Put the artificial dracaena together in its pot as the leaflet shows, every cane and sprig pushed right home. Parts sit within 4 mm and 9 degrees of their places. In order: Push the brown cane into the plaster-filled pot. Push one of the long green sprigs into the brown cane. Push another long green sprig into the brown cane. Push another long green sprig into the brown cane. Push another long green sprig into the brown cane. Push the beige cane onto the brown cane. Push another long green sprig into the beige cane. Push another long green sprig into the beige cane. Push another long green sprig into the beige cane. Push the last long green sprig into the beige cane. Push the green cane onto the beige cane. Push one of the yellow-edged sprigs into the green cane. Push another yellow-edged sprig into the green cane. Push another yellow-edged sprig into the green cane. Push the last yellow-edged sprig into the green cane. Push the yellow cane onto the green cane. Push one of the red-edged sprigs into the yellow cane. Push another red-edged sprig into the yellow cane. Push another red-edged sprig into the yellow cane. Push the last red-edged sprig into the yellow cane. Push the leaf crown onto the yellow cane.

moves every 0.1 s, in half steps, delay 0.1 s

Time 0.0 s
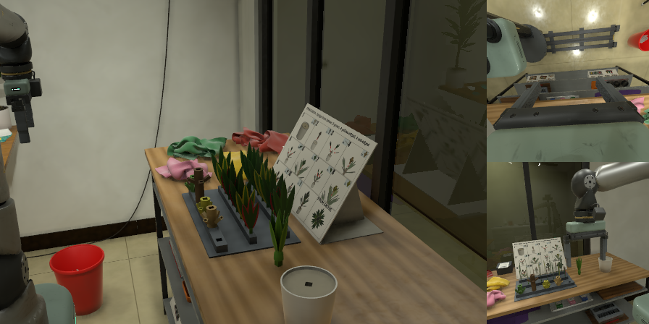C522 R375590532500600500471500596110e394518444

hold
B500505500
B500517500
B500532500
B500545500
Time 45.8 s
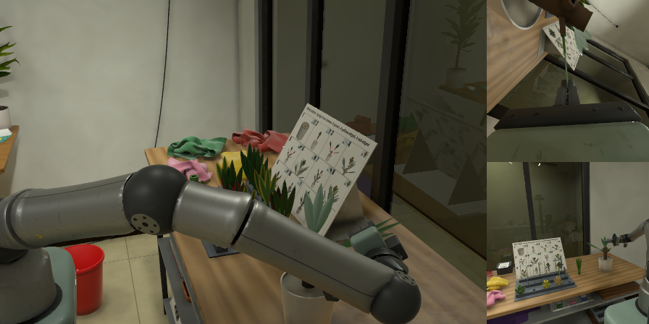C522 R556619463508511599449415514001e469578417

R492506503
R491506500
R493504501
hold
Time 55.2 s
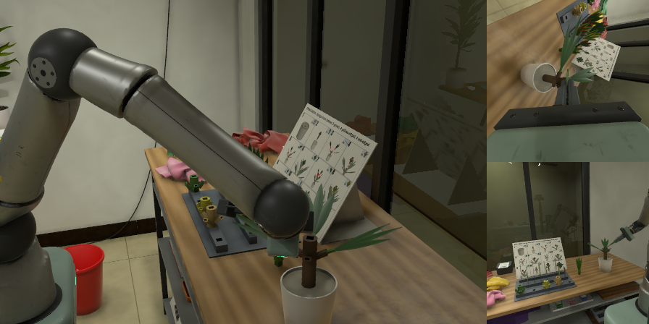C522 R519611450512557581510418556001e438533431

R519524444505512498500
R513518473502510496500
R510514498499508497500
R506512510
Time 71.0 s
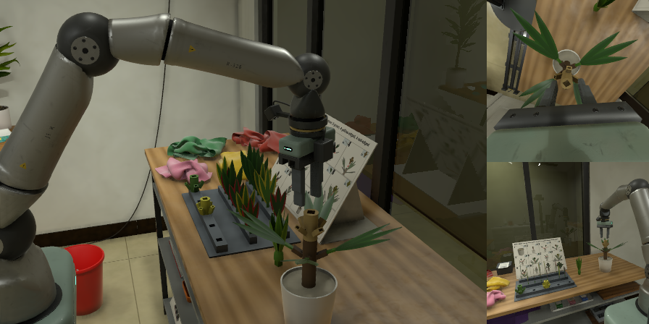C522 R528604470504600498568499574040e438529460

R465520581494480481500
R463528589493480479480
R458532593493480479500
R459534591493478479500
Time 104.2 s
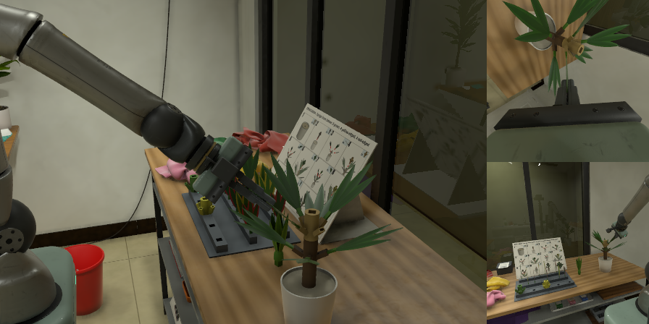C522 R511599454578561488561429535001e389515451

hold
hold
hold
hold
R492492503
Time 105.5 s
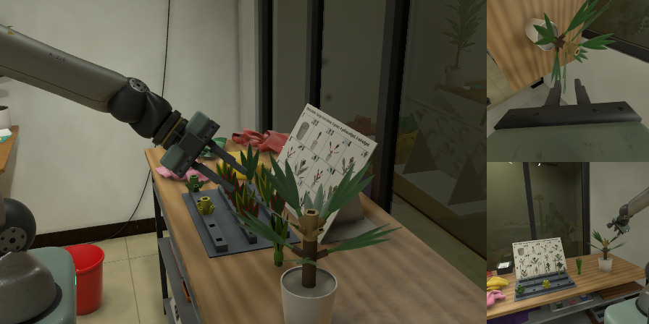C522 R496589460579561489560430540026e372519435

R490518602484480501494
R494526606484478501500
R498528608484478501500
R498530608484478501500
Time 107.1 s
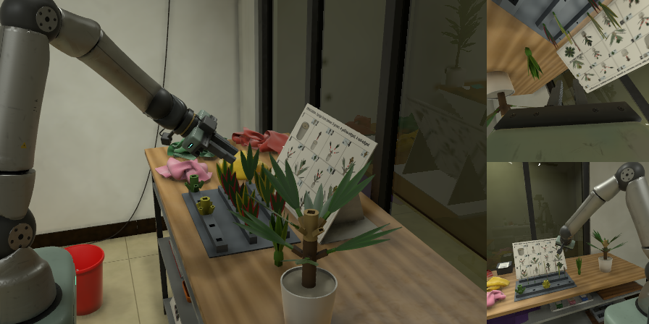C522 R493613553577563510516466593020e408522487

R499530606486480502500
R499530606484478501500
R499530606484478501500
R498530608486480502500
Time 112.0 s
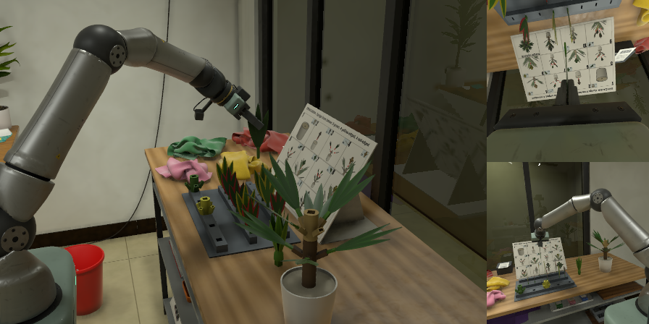C522 R511606591568570521475496597002e430539505

R518452404504500502500
R521456403505500503500
R519458402506500501500
R521460403504500500500
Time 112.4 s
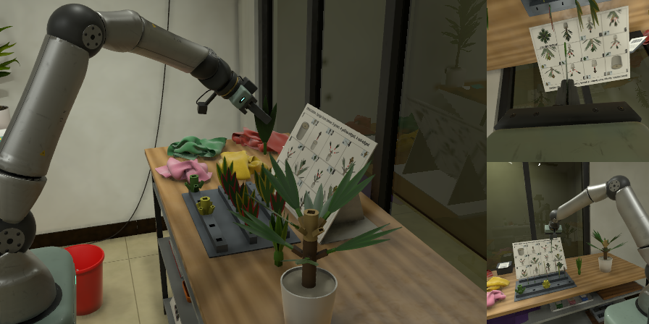C522 R516595570568569524475491596002e425528489

R522462402505500503500
R523466400505500503500
R523468400506500501500
R523472400508500502500
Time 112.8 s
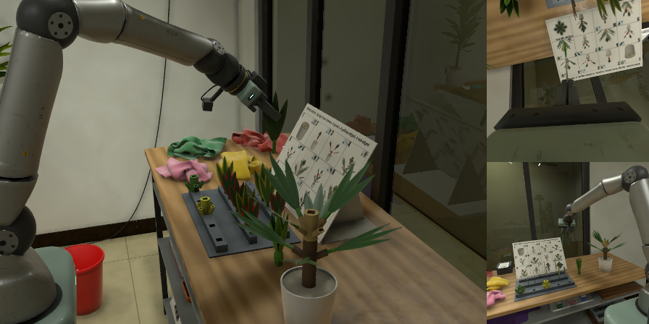C522 R521587548567569527475487596002e418521474

R524476398507500504500
R526478397507500504500
R526480399508498502500
R526484399507496504500
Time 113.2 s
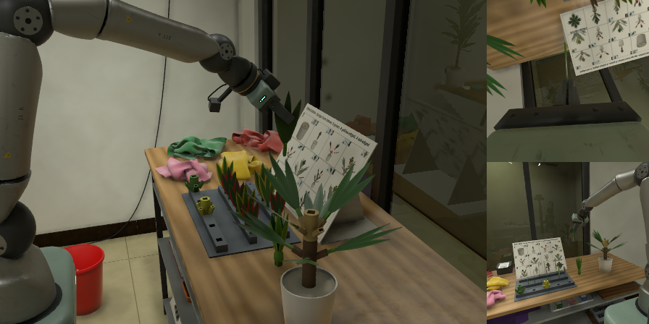C522 R526582525566568531475481595002e412518464

R526486397507496504500
R528490398510498503500
R526494397510498503500
R528498398512496504500
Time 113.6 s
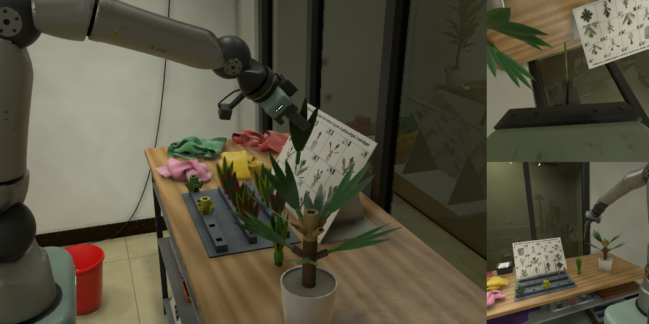C522 R532579502564567537474474593002e410518456

R528502398511494505500e523508453
R528506398511494505500e529512445
R528508398513494504500
R527516400515494505500
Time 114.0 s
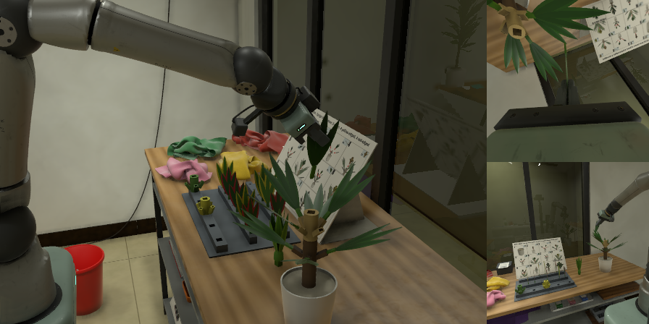C522 R538579479560566545471465589002e415519447

R526520402516494508500
R526526403516492508500
R524532407519490507500
R522538415524488510500
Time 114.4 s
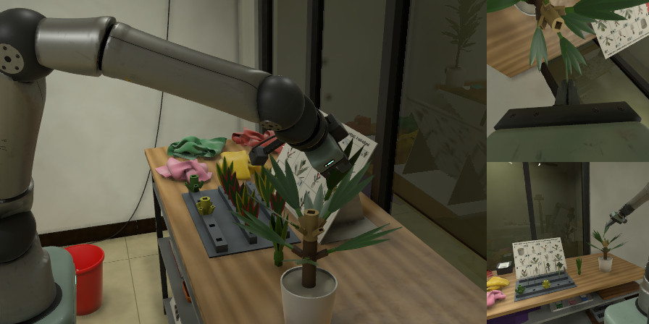C522 R544584458553563557468453582002e424525433

R517542426525486512500
R509540451525484512500
R501534476524484510500
R496526498519488507500
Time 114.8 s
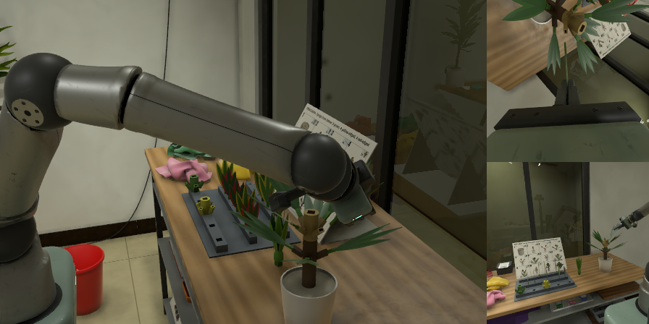C522 R547593444541554573465435568002e435538416

R494518508511494505500
R493510510505498503500
R494508508
hold
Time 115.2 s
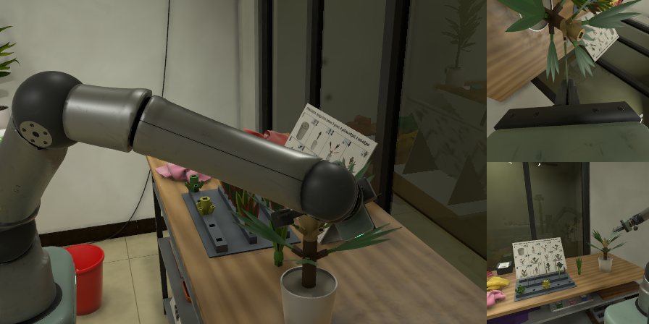C522 R546596445536550579464429561002e439543412

hold
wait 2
R499502502
R496506504
R495506506
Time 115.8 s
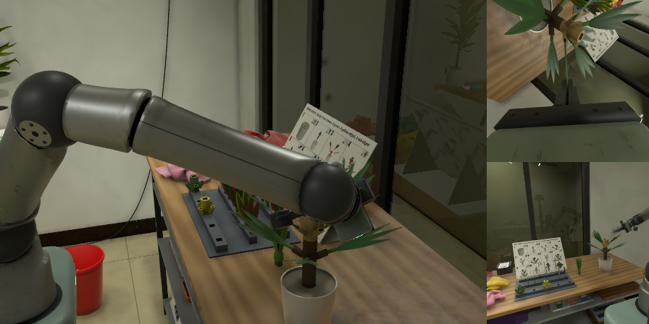C522 R545597446536550579464429561002e438543412

R496506504
R497508505
R496508507
R496506507
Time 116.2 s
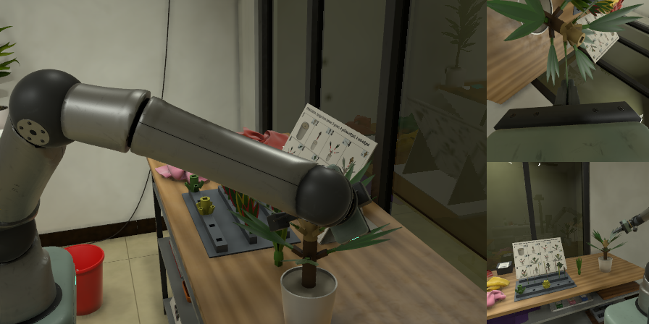C522 R545599447536550579464429561002e438542412

R496506507498500499500
R496508507
R496506507
R496506504
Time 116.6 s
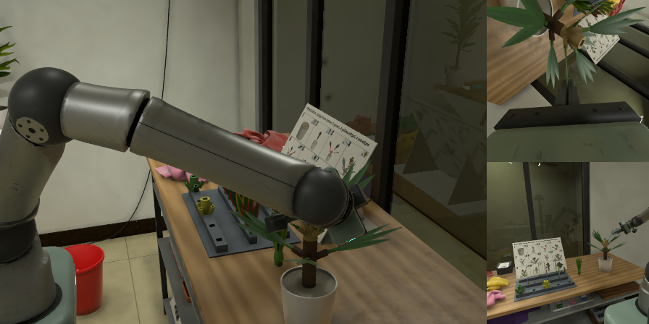C522 R544600448536550579464430561002e437542412

R496506504
R498504504
hold
hold
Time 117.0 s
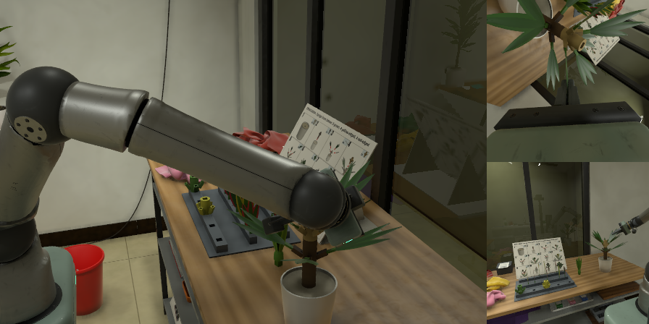C522 R543601449536550579464429561002e437541412

R500502500500500500524
R501500498
hold
hold
hold
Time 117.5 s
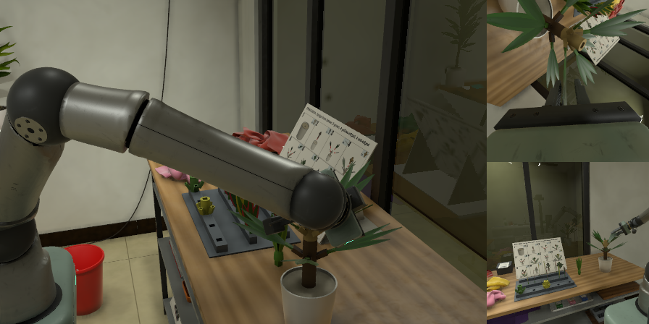C522 R543601449536550579464429561026e437542412

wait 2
R497494492
R492488480
R482478464
R477468451
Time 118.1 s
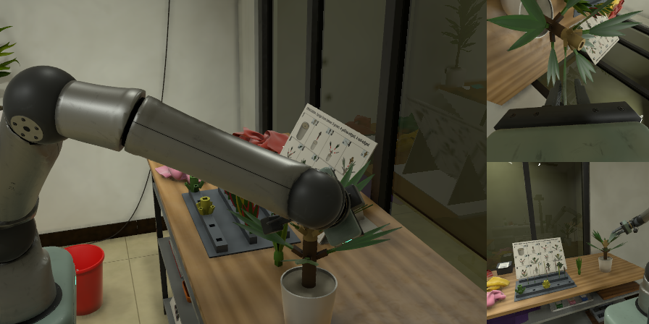C522 R542599446536550579464429561026e436541412

R475466447
R474468454497500501500
R468474475494498504500
R459480502489496508500
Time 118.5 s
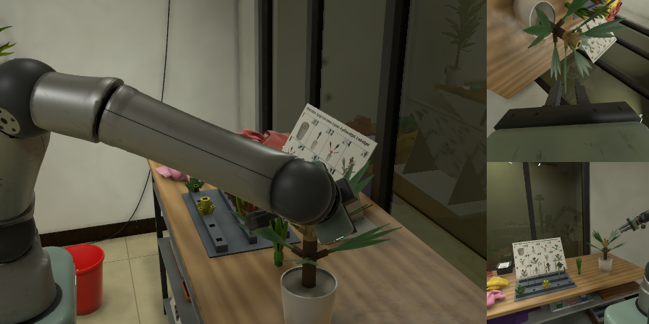C522 R536592436536551578465430562026e431538411

R451484536486496511500
R442488563486496511500
R438498581487496509500
R440504589487496509521
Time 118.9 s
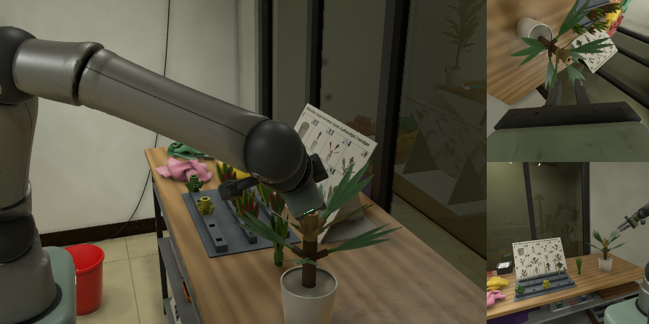C522 R524589445530561573468434568026e423530420

R444508595487496509500
R448512597489496508500
R450516596489496508500
R452520597489496508500
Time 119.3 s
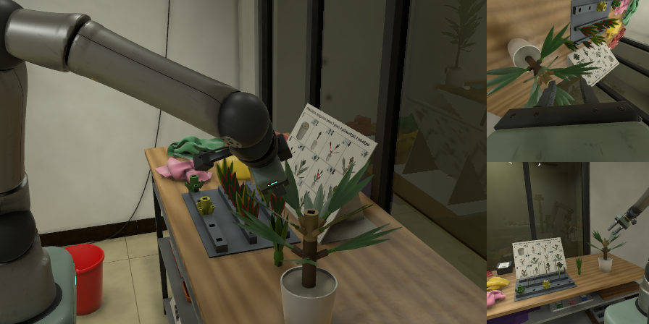C522 R512591466524569568470439573047e414521435

R454522598489498508500
R455522596490498506500
R457524597490496506500
R459526596490496506500
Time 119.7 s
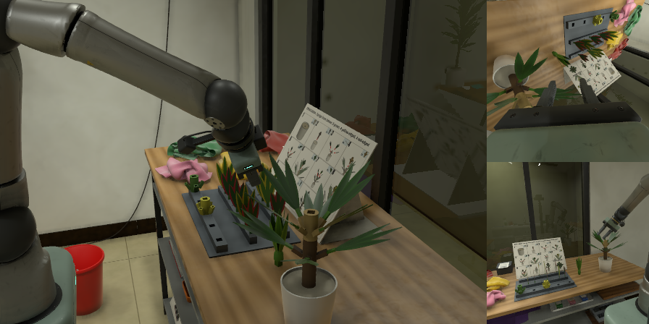C522 R502596488519576562471443577047e408517448

R461528597490498506500
R461528597490498506500
R463530598489496504500
R463530598491498505500e519504503
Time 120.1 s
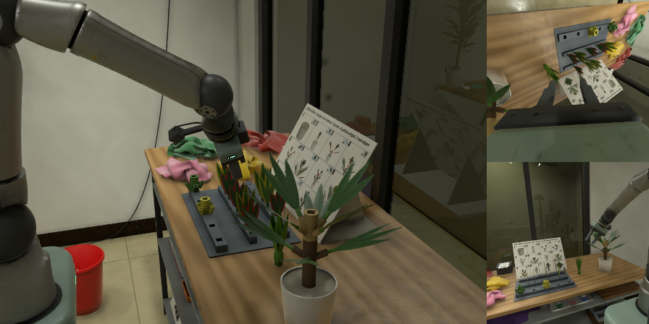C522 R493603509514581557472448581047e406517454

R465532599490498506500
R466532595490498506500
R466534599491498505500
R466534599489498504500
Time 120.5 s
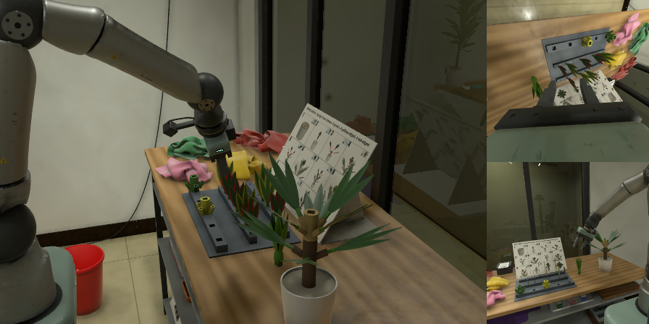C522 R485610531509586550473454584047e412518455

R470536597489498504500
R470536597491498505500
R470536597491498505500
R470538597489498504500
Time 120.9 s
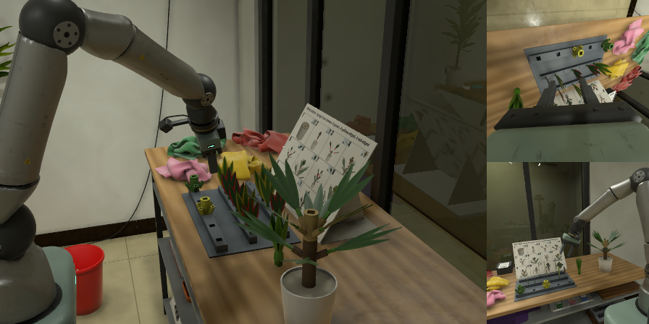C522 R478618553505590544473459587047e424522463

R470540597488498505500
R472540598488498505500
R474540598489498504500
R473540596487498503500
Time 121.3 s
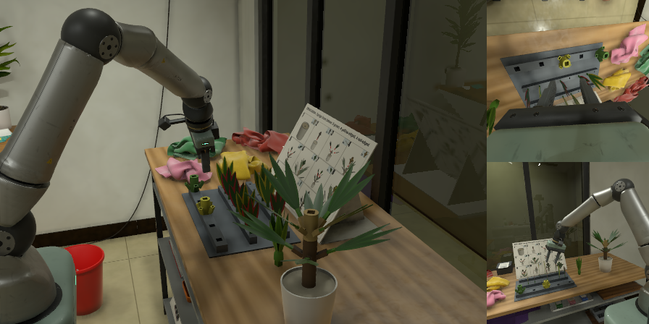C522 R471627574501594535473466590047e434529479

R473542594487500503500
R475542595487500503500
R475544595486498502500
R478546594483498503500
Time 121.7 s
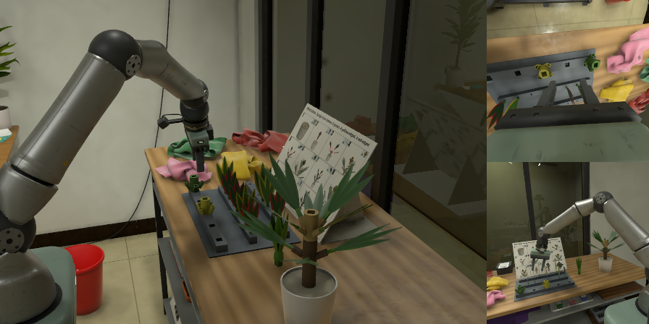C522 R466636596498597525473475593047e438541500

R479546592481498502500
R480546586480500499500
R483542570481500497500
R489536550482500496500
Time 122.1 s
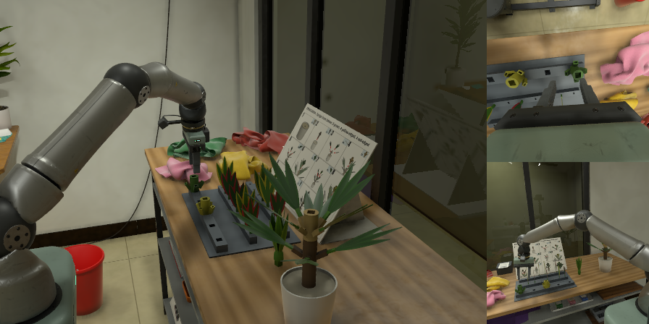C522 R461647615497599510472490595047e437561523

R495526529487500496500
R496516513491500496500
R501506503495500497500
hold
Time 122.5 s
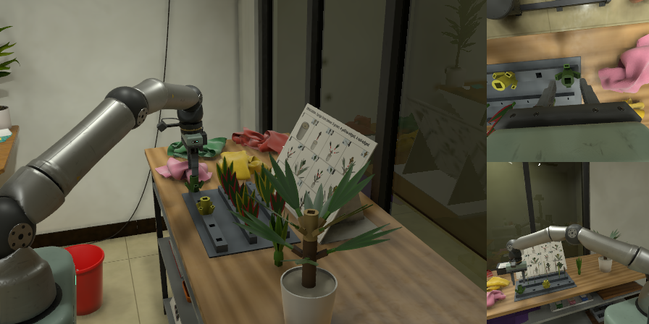C522 R459651620500600500472500596047e432576535

hold
hold
R499506502
R499516502
R500526500
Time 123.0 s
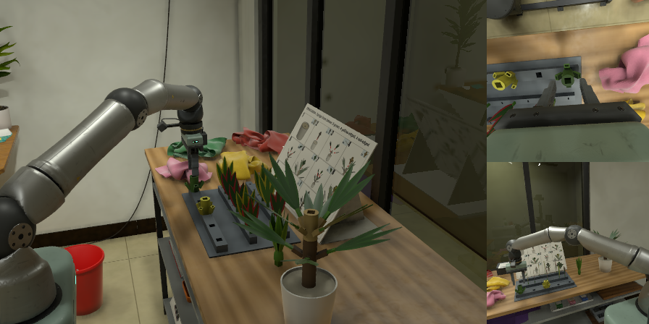C522 R460652620500600500472500596047e432578536

R500530500
R500526500
R500518500
R500508500
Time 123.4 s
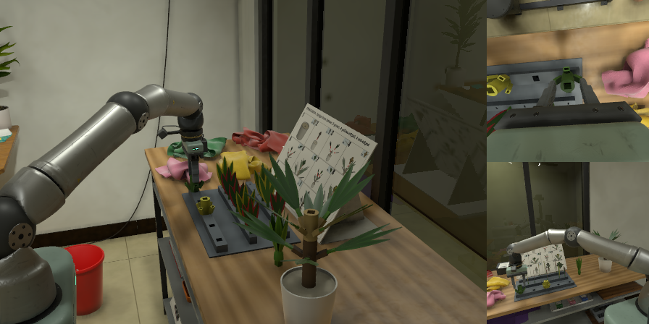C522 R459658621500600500472500596047e432580537

hold
R500500500500500500460
R500500500500500500460
R500500500500500500474
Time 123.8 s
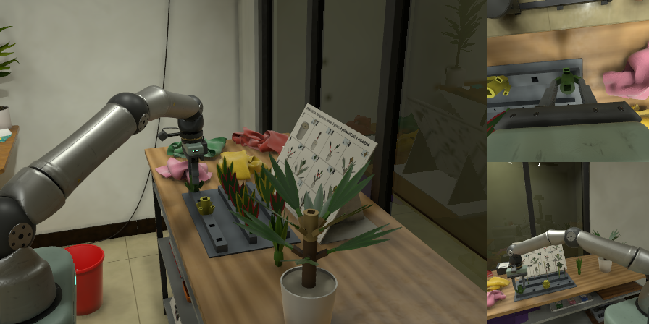C522 R459659621500600500472500596026e432580537

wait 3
R500490500
R500478500
R501462498
R504448493
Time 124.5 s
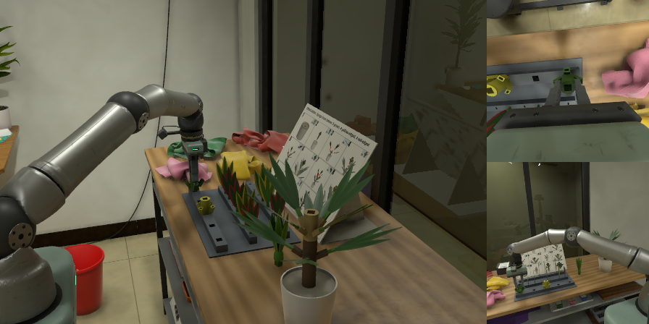C522 R460657620500600500472500596026e432579536

R512436477498500499500e510460476
R519432458498502499500
R528430440498504499500
R532428431496506500500
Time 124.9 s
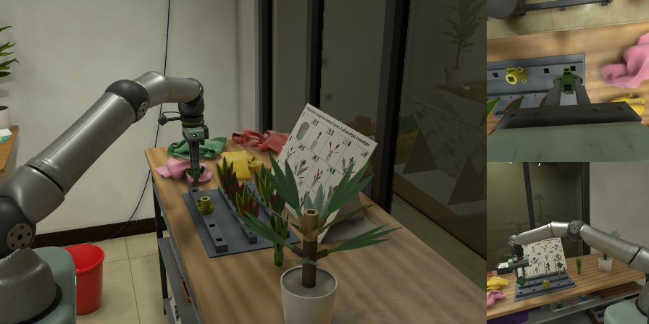C522 R462644616501600499472501596026e434570531

R536430427496506500500
R537434425496506498500
R536434422498506499500
R539438421498506499500
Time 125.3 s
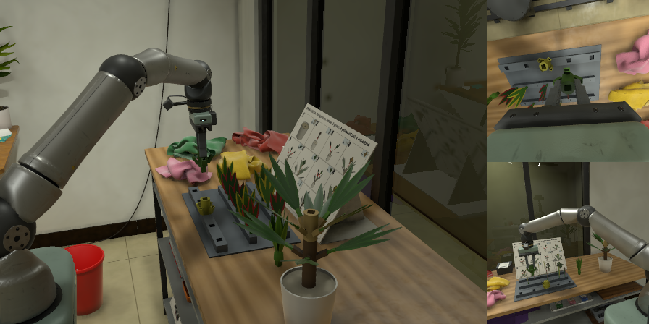C522 R470628600502600497477503597026e436554518

R540440419498506499500
R539442421496506498500
R541442422496506498500
R542444420498506499500
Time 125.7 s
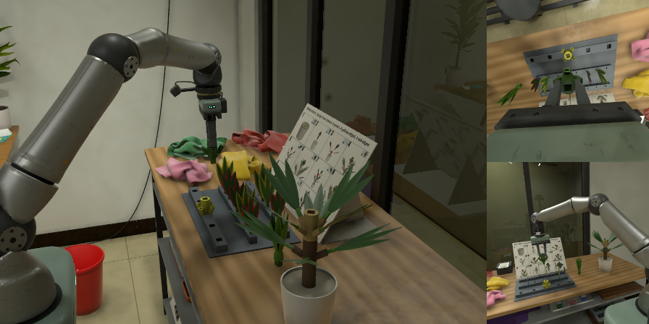C522 R478615582503600496481504598026e435542505

R542446416498506499500
R542448416499506497500
R543448418499508497500
R542450416498508499500
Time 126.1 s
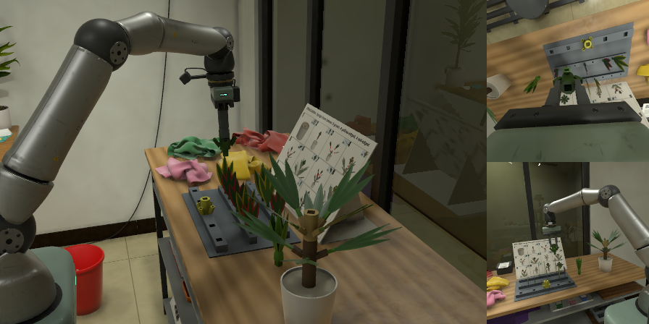C522 R488603564504600495486505599026e434534493

R544452417498506499500
R544454415498506499500
R544456412498508499500e499486457
R544458412498508499500
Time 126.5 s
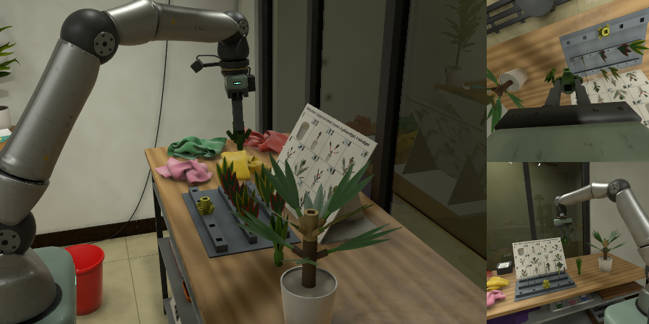C522 R497592545505600494491506599026e432529484

R544460412500508500500
R544462412500508500500
R543466410498508499500
R543468410499508497500
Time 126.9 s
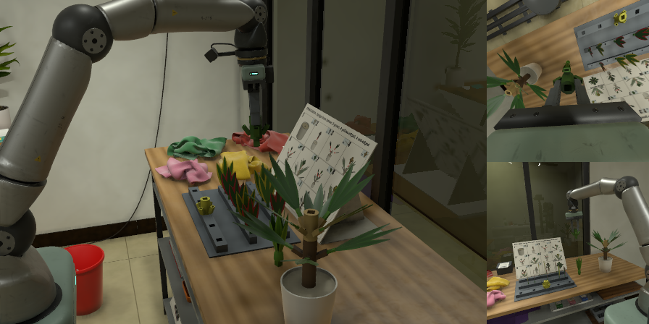C522 R507583525504600494497506600026e432527475

R542470407501510498500
R543476405500510500500
R543484405500510500500
R541488404502510501500
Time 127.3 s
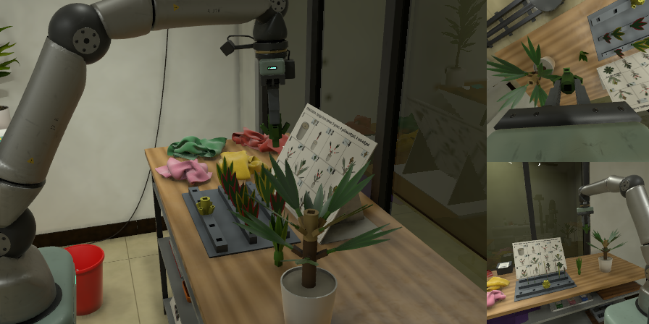C522 R517577505505600494505506600026e433527469

R539496403502510501500
R537508402501512503500
R533524407503512504500
R528538411504514502500
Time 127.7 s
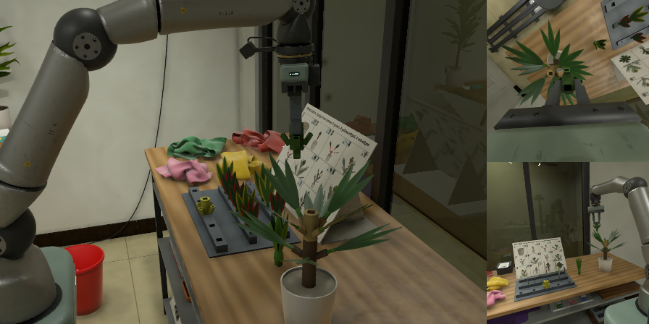C522 R525576483503600495513505599026e437528463

R520552432505514503500
R513562455505512503500
R507556477504508502500
R502542492503506499500
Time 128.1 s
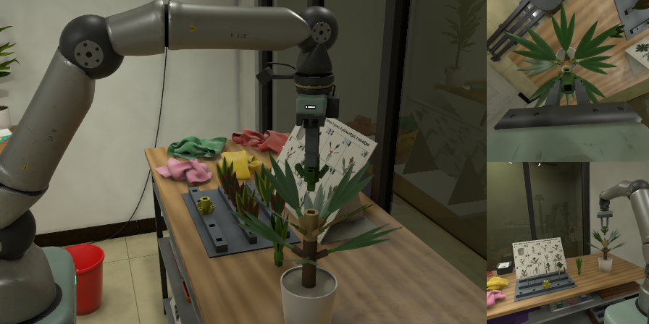C522 R530587468500600498522502597026e441530458

R500526500
R500514500
R500506500
hold
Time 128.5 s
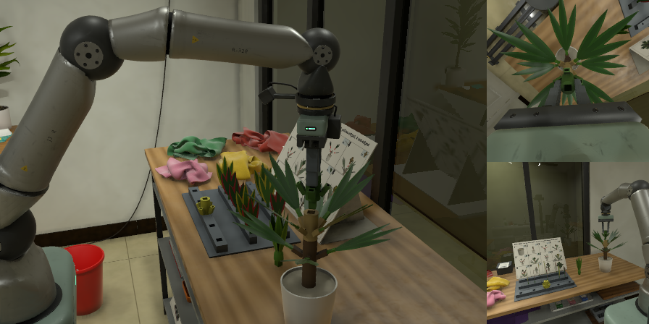C522 R531594467501600500525500597026e441530457

R500500500502500501500
hold
hold
hold
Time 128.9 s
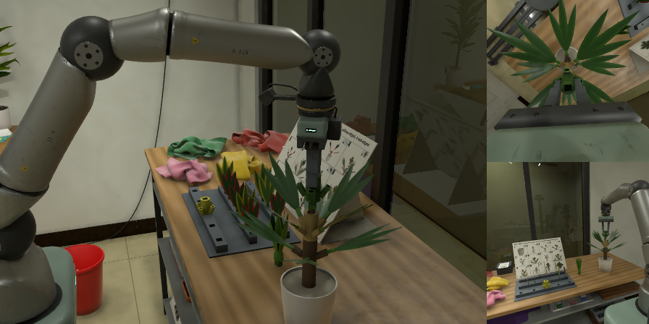C522 R531594467500600500525500597026e441530457

R498502499
R496506498
R498508499
R500508500
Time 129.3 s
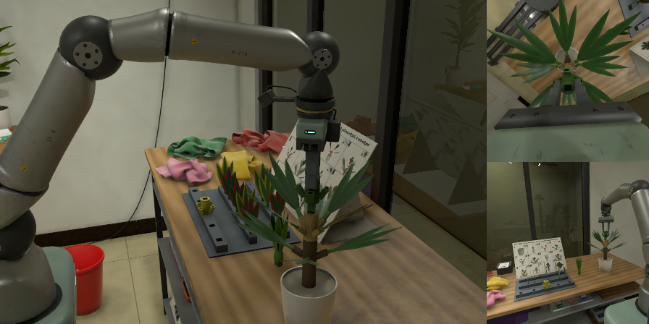C522 R530595467500600500525500597026e441530457

R500510500
R500510500
R500508500
R500508500
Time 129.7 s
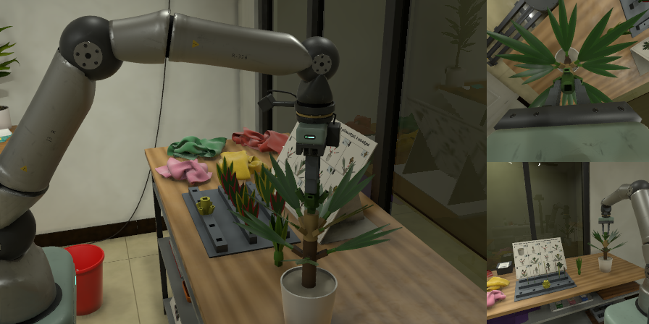C522 R530597467500600500525500597026e441530457

R500508500
R500510500
R500510500
R500508500
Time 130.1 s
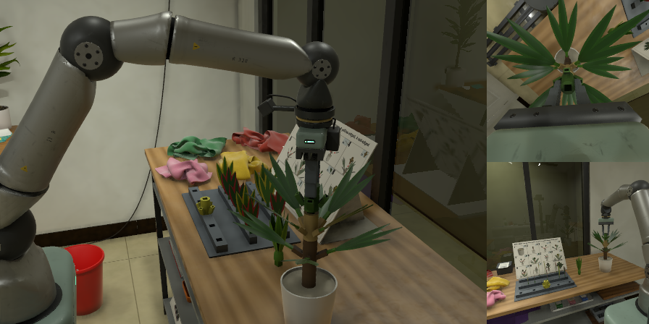C522 R530599467500600500525500597026e441530457

R500508500
R500508500
R500506500
hold
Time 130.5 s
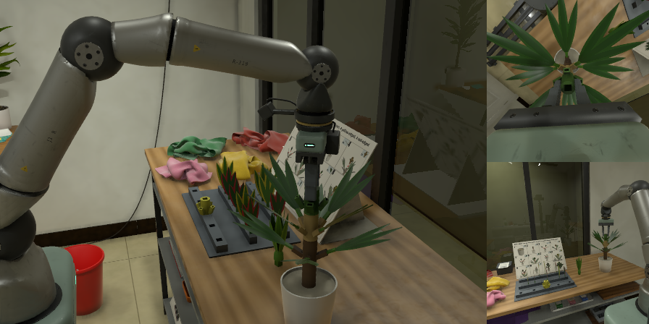C522 R530601467500600500525500597026e441531457

hold
R500502500500500500514
R500500500
hold
hold
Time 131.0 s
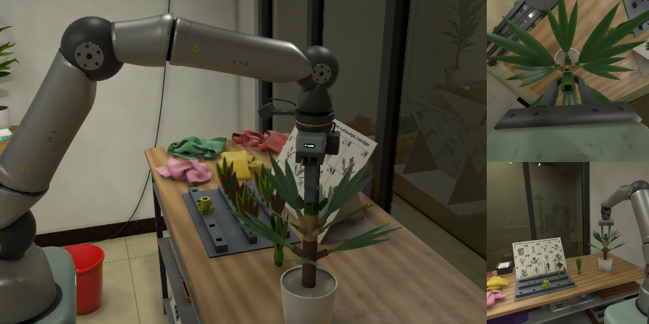C522 R530601467500600500525500597040e441531457

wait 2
R500490500
R500476500
R500464500
R502456505
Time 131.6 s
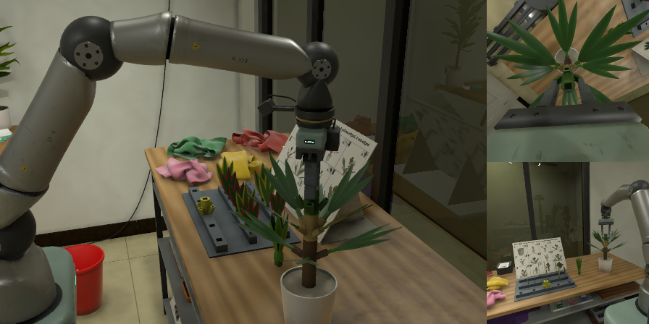C522 R530598467500600500525500597040e441530457

R503464521499498497500
R504478542501494494500e495496506
R505496567500492491500e494496513
R504510582498490490500
